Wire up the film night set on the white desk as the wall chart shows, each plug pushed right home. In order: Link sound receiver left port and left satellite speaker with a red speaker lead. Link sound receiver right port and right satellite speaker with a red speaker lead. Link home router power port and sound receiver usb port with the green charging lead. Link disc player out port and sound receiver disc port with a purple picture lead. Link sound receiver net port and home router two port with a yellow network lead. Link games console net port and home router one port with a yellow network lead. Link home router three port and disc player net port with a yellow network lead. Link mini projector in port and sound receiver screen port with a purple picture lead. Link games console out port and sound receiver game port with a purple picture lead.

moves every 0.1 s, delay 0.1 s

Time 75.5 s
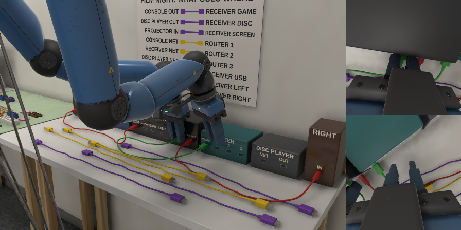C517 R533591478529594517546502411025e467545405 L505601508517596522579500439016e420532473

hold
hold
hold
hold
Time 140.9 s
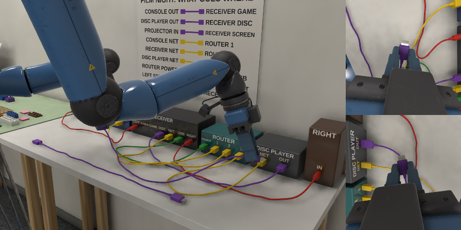C517 R548588443533594490468501405019e465542403 L443591511484594529587500549019e379543462

R463502536500485501500 L493494532501513500500
R462503537501485500500 L488497531501515500500
R461503537501485500500 L484500529500515500500
R462502537500484501500 L482501527500516500500
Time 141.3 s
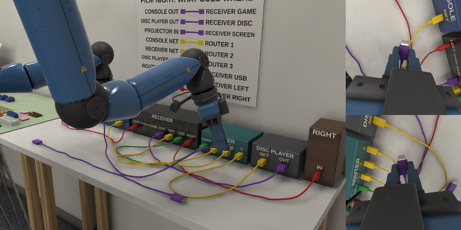C517 R532588460534594497491501400019e458544404 L439588525490594532595500530019e378543465

R462502537500484501500 L481500527501517500500
R463502537501485500500 L481500528501516500500
R462503536500485500500 L481502527500516500500
R462503536500485501500 L482503527500517500500
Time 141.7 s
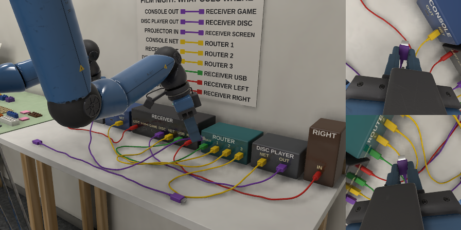C517 R515588477534594506514501401019e454544405 L431587538498594534600500506019e373544466

R462503536500484501500 L481503527501517500500
R462502537501484500500 L481503526501516500500
R462501537501485500500 L480503525500516500500
R463500537500485501500 L481504525500516500500
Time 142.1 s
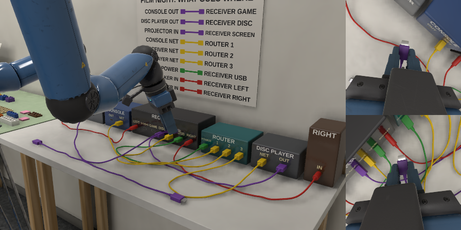C517 R498589493532594513538501407019e452543410 L423588550507594533598499480019e370544468

R464500538500485501500 L483507526500516500500
R464501537500485500500 L485511525500516501500
R464504537501484500500 L487515524501515501500
R464509537501484501500 L491519520501512500500
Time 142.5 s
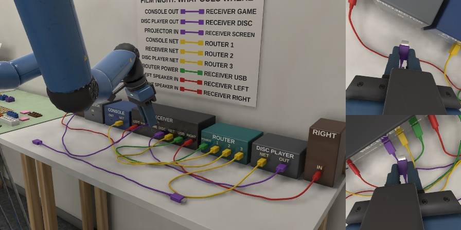C517 R482588510528594520558500418019e450541419 L415591561515594530590500457019e369544473

R467515535500485501500 L496520516500509500500
R477522529500487500500 L499518513500507500500
R487527523501489500500 L502514510500506500500
R497525517501491501500 L504512508500506500500
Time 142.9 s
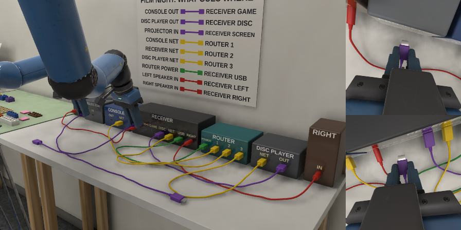C517 R470596524523594525574500433019e447536429 L414599568519594528583500445019e369542478

R504519512501493501500 L505510507501505500500
R505511506500496500500 L503506504
hold
L500501499
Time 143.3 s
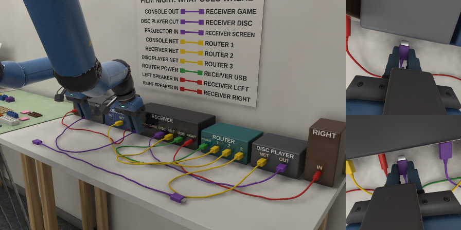C517 R470602529520594527580501439019e448533434 L415602571520594527580500440019e371541482

hold
hold
hold
hold
hold
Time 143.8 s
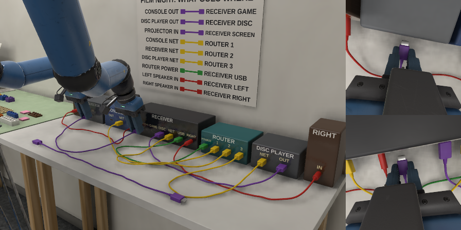C517 R470602529520594527580501439019e448533434 L415602571520594528580500440019e370541482

hold
R501502500 L500502501
R502502500 L499502502499501500500
R503502501501500500500 L499501503
R503502503 L498501503
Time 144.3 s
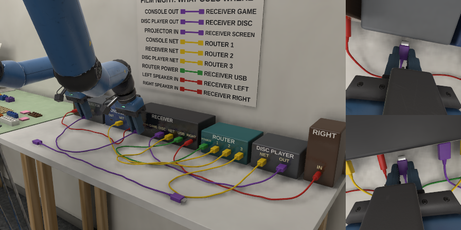C517 R471602529520594527580501439019e449533435 L415602571521594527580500440019e371541482

R503501504 L499502503
R503501504 L501502504
R503502503 L502501504
R502501504 L503501504
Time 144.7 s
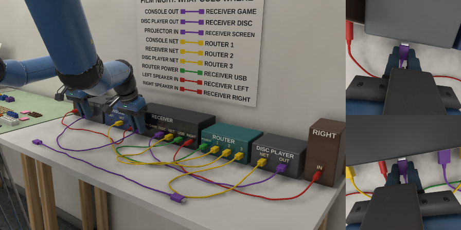C517 R472602530520594528580501439019e449533436 L415602573521594526580499440019e371540484

R503502504 L503501504
R505502505 L504501505
R505501506 L505501507
R506502507 L506502508
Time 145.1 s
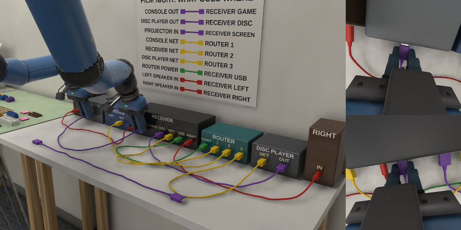C517 R473602531519594527580501440019e450531437 L416601573520595526580499440019e372539486

R507502508 L507502510
R507502509 L508502512
R508502510 L509502514
R501503501500500500500 L502504503500500500500 B500500500
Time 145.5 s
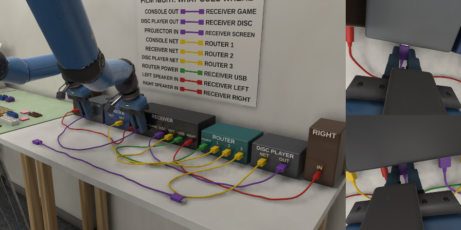C517 R473602532519594527580501440019e450530440 L416601574519595524580499440019e373538487

R501503500
hold
L502502503
hold
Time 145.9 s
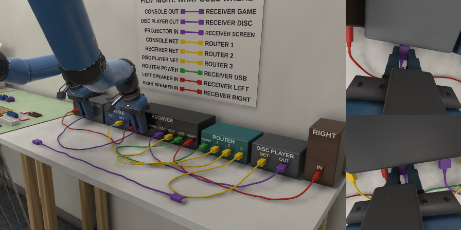C517 R473602532519594527580501440019e450530439 L416602573519595523580499440019e373539487

hold
R502502500501501499500 L500501495503500499500
L498500489505500498500
R502502499 L498501490503500498500
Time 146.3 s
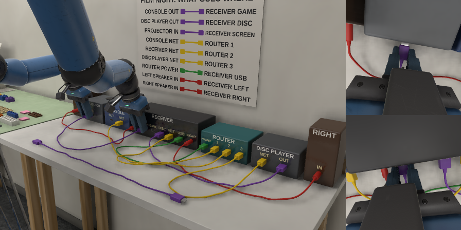C517 R473602532519594528580501439019e450531438 L415602572520595526580500440019e372539485

hold
hold
hold
L502502504499499501500
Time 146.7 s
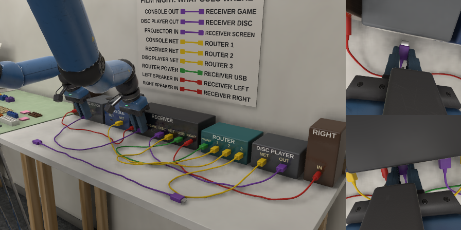C517 R473602532519594528580502440019e450531438 L415602570521594528580500440019e370541481

L504502507499498501500
L504502505
L502502501500499500500
L500501500
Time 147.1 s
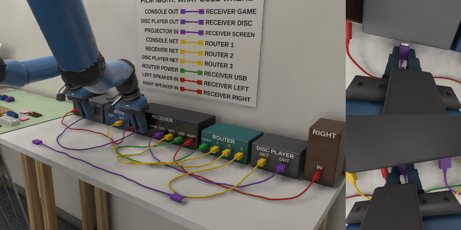C517 R473602532519594528580502440019e450531438 L416602572520594527581500441019e371540484

hold
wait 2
L501502500
L502502501
L502501502
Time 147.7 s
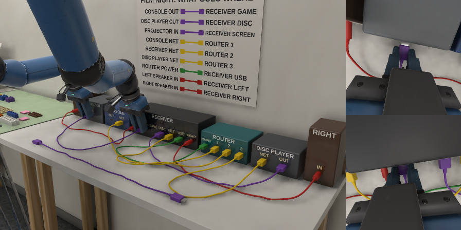C517 R473602532519594528580502440019e450531438 L416602573520594527581500442019e372540484

L502501502
L502502502
hold
hold
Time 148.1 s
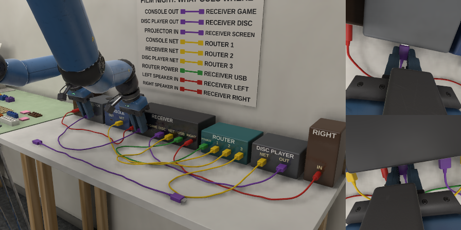C517 R473602532519594528580502440019e450531438 L417602573519594527581500442019e372539485

L502502502
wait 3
L502503502
hold
L502502502
L502501502
L502501503
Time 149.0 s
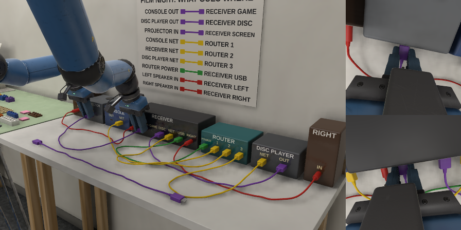C517 R473602532519594528580502440019e450531438 L417602574519594527581500442019e372539485

L502501503501500500500
L502501503
L503501504
hold
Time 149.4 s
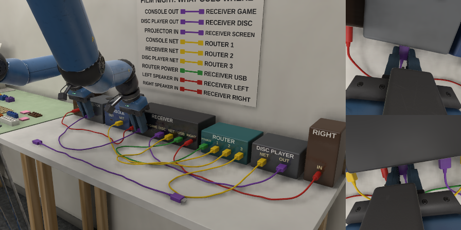C517 R473602532519594528580502440019e450531438 L417602574519594527581500442019e372539486

L503501504500500500500
hold
L504501505
L504501505501500500500
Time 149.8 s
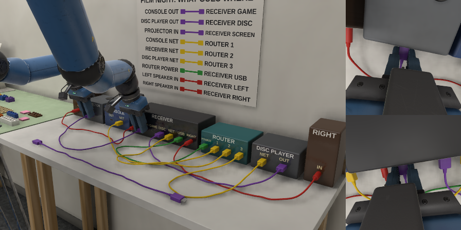C517 R473602532519594528580502440019e450531438 L417602574518595526581500442019e373539487

L503501505500500500500
L503501504500500500500
L503501504500500501500
L503501504
